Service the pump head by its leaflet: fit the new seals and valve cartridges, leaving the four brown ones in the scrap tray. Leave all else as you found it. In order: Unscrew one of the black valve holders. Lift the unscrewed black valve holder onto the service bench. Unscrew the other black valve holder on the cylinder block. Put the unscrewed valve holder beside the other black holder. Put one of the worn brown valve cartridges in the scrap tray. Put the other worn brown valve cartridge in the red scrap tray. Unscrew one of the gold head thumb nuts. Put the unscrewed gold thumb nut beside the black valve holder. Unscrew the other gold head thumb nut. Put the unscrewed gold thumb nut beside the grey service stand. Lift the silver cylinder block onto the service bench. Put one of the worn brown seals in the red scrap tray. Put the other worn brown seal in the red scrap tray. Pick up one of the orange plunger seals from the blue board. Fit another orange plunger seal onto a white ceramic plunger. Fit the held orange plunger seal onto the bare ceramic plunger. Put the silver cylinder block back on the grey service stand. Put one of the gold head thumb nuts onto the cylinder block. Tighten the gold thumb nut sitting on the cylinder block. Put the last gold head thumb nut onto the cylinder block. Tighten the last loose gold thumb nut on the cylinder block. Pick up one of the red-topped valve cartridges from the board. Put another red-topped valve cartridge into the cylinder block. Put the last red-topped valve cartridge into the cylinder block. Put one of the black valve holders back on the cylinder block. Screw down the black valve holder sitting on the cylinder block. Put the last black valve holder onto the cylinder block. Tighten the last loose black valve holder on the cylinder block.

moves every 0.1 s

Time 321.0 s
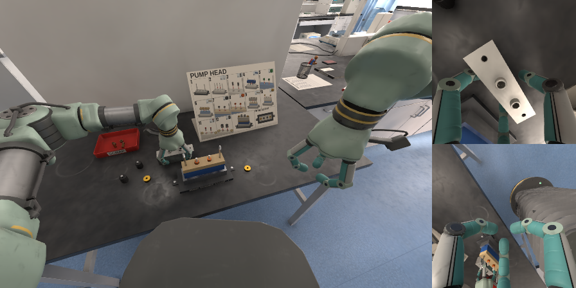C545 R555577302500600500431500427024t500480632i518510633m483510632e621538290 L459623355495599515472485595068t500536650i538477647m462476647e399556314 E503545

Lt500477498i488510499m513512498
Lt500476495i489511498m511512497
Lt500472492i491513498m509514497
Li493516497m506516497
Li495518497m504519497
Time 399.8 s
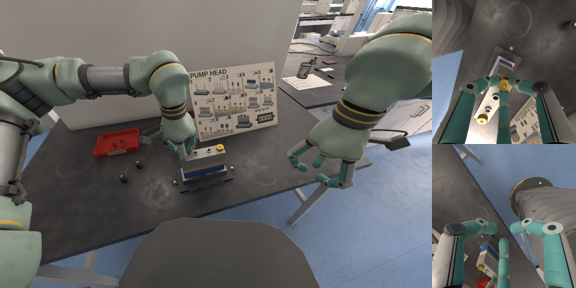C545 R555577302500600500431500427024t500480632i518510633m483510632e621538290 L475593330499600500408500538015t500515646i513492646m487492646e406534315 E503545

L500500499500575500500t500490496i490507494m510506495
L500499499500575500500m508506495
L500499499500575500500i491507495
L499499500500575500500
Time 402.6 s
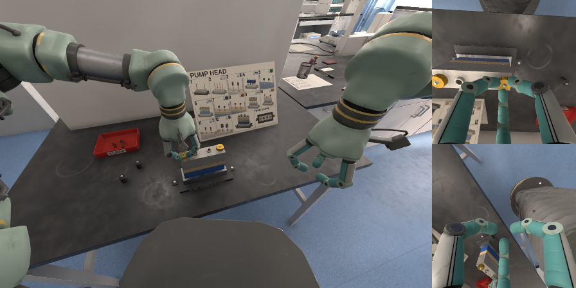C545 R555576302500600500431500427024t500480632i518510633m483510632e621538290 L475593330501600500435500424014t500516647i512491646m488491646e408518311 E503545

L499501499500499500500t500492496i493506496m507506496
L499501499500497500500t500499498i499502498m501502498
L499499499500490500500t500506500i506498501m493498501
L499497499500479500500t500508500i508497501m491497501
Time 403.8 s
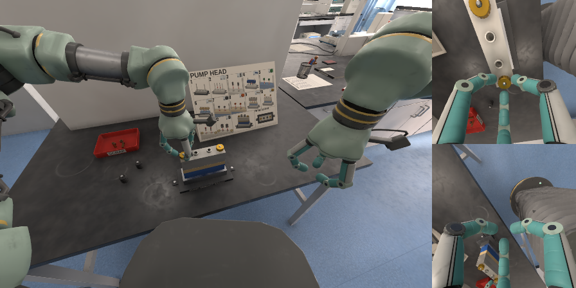C545 R555577302500600500431500427024t500480632i518510633m483510632e621538290 L475591330501600500561499421030t500523646i520489647m480489647e408519311 E503545

L499499499500424500500
L500499499500424500500
L500499499500425500500
L500499499500425500500
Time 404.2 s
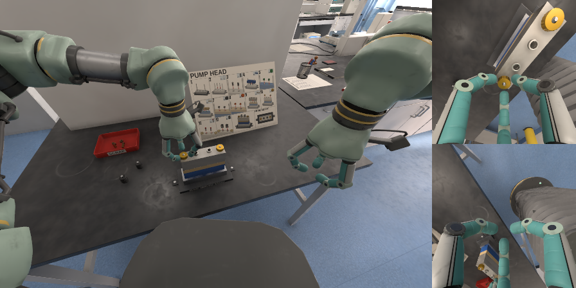C545 R555577302500600500431500427024t500480632i518510633m483510632e621538290 L475591330501600500600499492030t500523646i520489647m480489647e407522312 E503545

L500499498500424501500
L500499498500424501500
L500499498500424500500
L500499499500424500500
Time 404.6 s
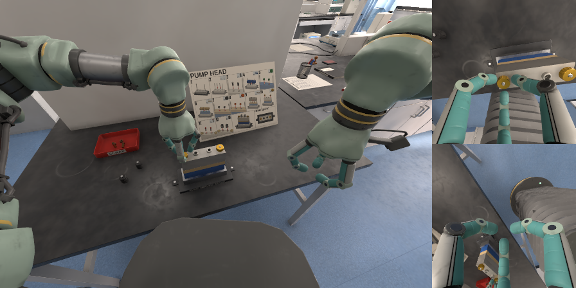C545 R555577302500600500431500427024t500480632i518510633m483510632e621538290 L475591330500600500579500561030t500523646i520489647m480489647e407524313 E503545

L499498499500424500500
L499498499500424500500
L499499499500424500500e500506502
L500499499500424500500
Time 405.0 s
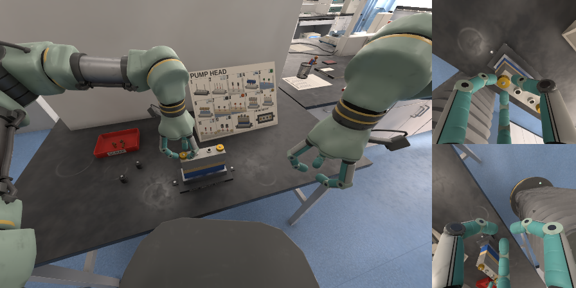C545 R555577302500600500431500427024t500480632i518510633m483510632e621538290 L475591330500600500496500600030t500523646i520489647m480489647e406527313 E503545

L500499499500424501500
L500499499500424501500
L500500499500424500500
L500502499500424500500
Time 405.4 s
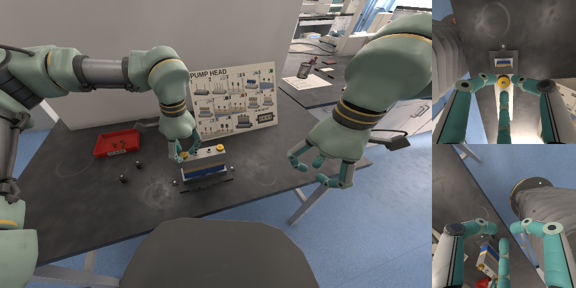C545 R555577302500600500431500427024t500480632i518510633m483510632e621538290 L475591330499600500423500564030t500523646i520489647m480489647e406529314 E503545

L499504498500424500500
L499506498500424500500
L499505498500437500500
L499503499500459500500
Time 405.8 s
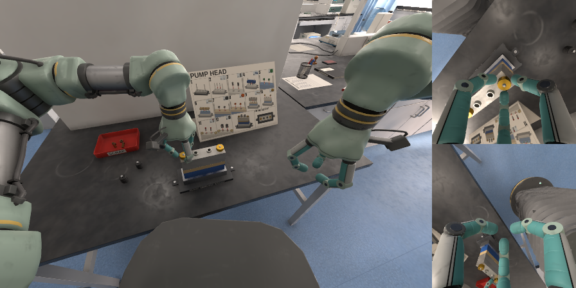C545 R555577302500600500431500427024t500480632i518510633m483510632e621538290 L475593330500600499401500487030t500523646i520489647m480489647e406535315 E503545

hold
hold
hold
hold
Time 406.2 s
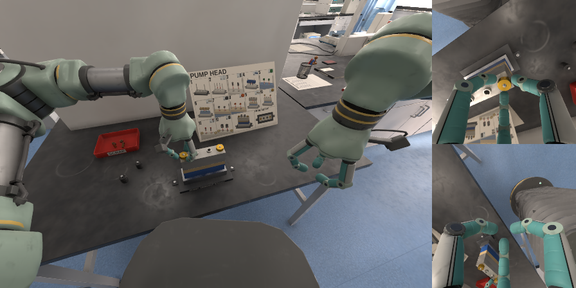C545 R555577302500600500431500427024t500480632i518510633m483510632e621538290 L475593330500600499405500470031t500523646i521489647m480489646e406536316 E503545

L499500499500502500500t500497500i496502500m504502500
L499500498500504500500t500496500
L499501498500506500500t500496500i496502500m504502500
L500501498500509500500t500496500i495502500m504502500
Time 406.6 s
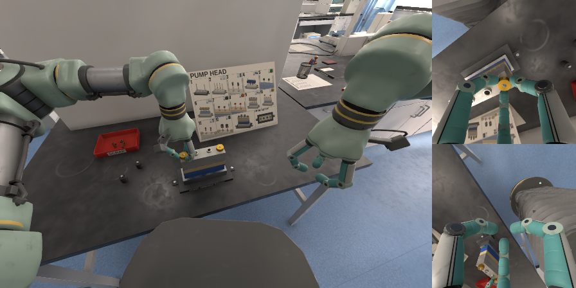C545 R555577302500600500431500427024t500480632i518510633m483510632e621538290 L475593330500600499403500474023t500520646i517490646m483490646e406536316 E503545

L500501498500519500500t500496500i496502500m504502500
L500501499500531500500t500495500i496502500m504502500
L500501499500548500500t500495500i496503500m505502500
L500501500500561500500t500494500i495503500m505503500
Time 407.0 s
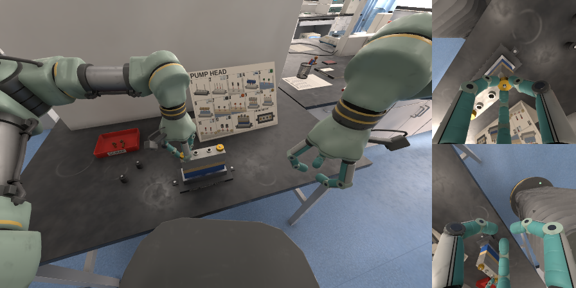C545 R555577302500600500431500427024t500480632i518510633m483510632e621538290 L475593330500600499401500510017t500517647i514492647m486491647e406534316 E503545

L499501500500570500500t500494500i495504500m505503500
L499501500500573500500t500497499i497502499m502502499
L500502500500575500500t500493497i492505496m508505496
L500502500500575500500t500488495i486508493m513508493
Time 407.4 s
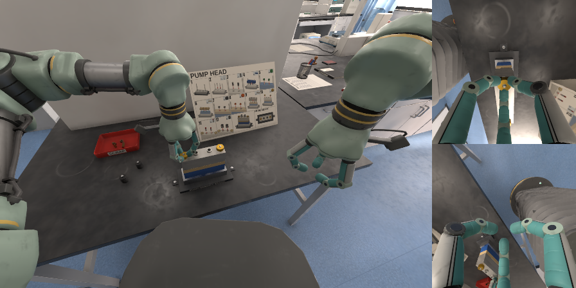C545 R556577302500600500431500427024t500480632i518510633m483510632e621538290 L474593330499600499439500579013t500515647i513493647m487492647e406530315 E503545

L501502500501575500500t500486494i484509492m516509492
L501502500500575499500
L501502499500575499500
L501502499500576500500
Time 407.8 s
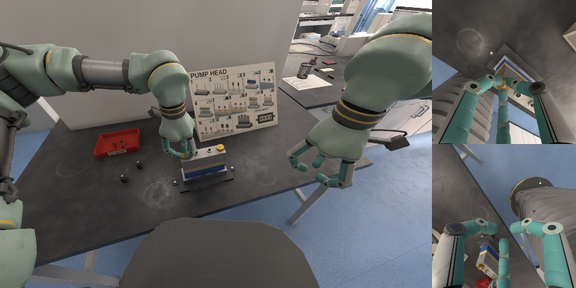C545 R556577302500600500431500427024t500480632i518510633m483510632e621538290 L475593330500600500517500599011t500512646i513497647m487491648e407527314 E503545

L501503498500576500500t500490495
L501502497500575500500
L501503497500575500500
L500503497500575500500i485505492m516510491
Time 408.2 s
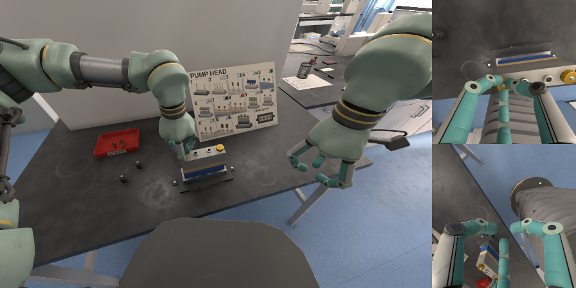C545 R555577302500600500431500427024t500480632i518510633m483510632e621538290 L475592330500600501584499554010t500510645i513496647m486492648e407524313 E503545

L500503497500575501500e504492499
L499504497499575501500
L498504497499575501500
L498504498499575501500
